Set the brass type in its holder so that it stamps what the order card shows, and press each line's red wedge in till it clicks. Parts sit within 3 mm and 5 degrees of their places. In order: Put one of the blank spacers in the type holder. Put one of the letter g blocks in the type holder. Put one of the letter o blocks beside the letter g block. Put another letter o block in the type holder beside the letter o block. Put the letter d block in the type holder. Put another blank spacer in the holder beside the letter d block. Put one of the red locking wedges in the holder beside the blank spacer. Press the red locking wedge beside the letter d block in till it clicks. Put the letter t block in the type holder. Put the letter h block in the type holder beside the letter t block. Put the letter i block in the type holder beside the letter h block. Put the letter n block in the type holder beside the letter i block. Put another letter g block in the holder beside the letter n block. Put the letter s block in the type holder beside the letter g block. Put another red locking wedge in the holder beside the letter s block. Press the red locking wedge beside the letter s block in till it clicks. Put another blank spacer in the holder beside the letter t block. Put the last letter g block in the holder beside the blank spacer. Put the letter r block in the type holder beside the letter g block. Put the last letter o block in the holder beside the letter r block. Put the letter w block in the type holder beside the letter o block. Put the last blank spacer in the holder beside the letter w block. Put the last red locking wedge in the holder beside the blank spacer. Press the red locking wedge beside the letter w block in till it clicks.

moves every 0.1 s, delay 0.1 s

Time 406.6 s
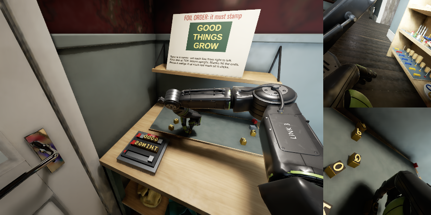C531 R532604371514598483576500565009t515529624i519562625m506544567r490540559l479540554e574542328 L420725168481557420404506527096t515512623i521394624m504394625r487393622l472396602e431635229 E474531

R498479498500496500500t503515496i500483494m500500497r500501498l500501498e502489496
R494476495500489500500t503514496i501485495m500501498r500501498
R491479492500484500500t502513497i501487496m500501498l500501499
R490484492500481500500r500501499
R490489492500481500500r500502499
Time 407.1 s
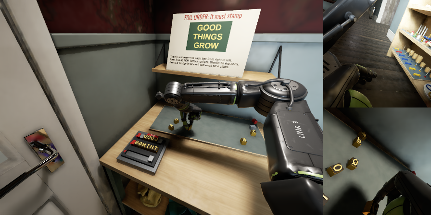C531 R530594369517598486563501578010t516528624i515562625m506545563r490542556l478541551e577538326 L420725168481557420404506527096t515512623i521394624m504394625r487393622l472396602e431635229 E474531

R490492492500481500500t501513497i502488496
R490494492500481500500t501512497
R490495492500481500500e510496494
R490496491500481500500t501511497i502489497
R490498491500481500500t501512497
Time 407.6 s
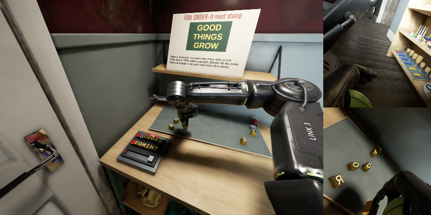C531 R524591365521598493531500595010t516528624i515562625m506545563r490543556l478542551e581536323 L420725168481556420404506527096t515512623i521394624m504394625r487393622l472396602e431635229 E474531

R490499491500481501500
R491499491500481501500
R491498491500481500500
R490498491500481500500
R490499491500481500500t500511497
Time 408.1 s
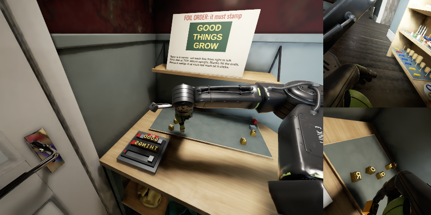C531 R519590361522598500496500600010t516528624i516562626m506545563r490543556l478542551e587539321 L420725168481556420404506527096t515512623i521394624m504394625r487393622l472396602e431635229 E474531

R491500492500481500500
R491500492500481501500
R491499492500481501500e510502493
R491499492500481500500
R490499492500481500500
